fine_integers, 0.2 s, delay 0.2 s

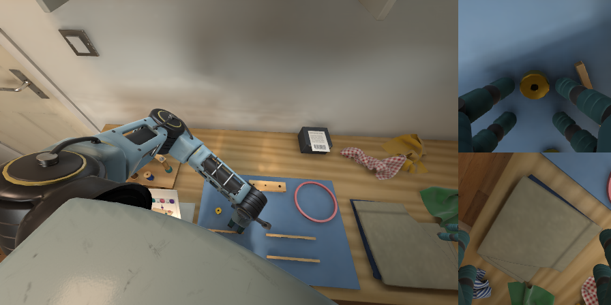R 378 -441 282, 0 0 -100, 50 87 1, 112, tips 19 -66 131, 19 66 131, -19 66 131, -19 -66 131. L 263 65 25, 0 9 -100, -100 6 0, 35, tips 19 26 131, 19 -25 131, -19 -25 131, -19 25 131. Base. Head 29 57. Camera 114 31 717, 47 26 -84, 48 -88 0
37764,-44075,28202,8071,30336,80,11170,1857,-6587,13115,1857,6573,13120,-1857,6572,13121,-1857,-6573,13120,26261,6480,2464,-21106,22398,996,3508,1859,2596,13117,1857,-2532,13085,-1857,-2537,13077,-1857,2549,13115,0,0,0,4999,10005

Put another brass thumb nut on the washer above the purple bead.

37779,-44069,28193,8069,30330,57,11170,1857,-6583,13117,1857,6567,13123,-1857,6567,13123,-1857,-6567,13123,26287,6507,2223,-21115,22394,976,2501,1862,2083,12963,1857,-1838,12934,-1857,-1886,12927,-1857,1799,12915,3,-2,0,4994,9979
